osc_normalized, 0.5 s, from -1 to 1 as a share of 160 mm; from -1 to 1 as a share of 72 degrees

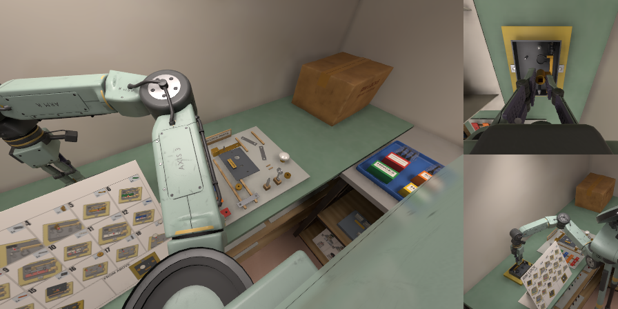R 722 232 125, 0 0 -100, 100 1 0, 18. Base. Head -30 48. Camera 224 -39 546, 58 -34 -74, -50 -87 0

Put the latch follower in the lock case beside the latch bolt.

[0.005, 0.088, -0.179, -0.003, 0.001, -0.003, 0.80, 0.000, 0.000, 0.000, 0.000, 0.000]
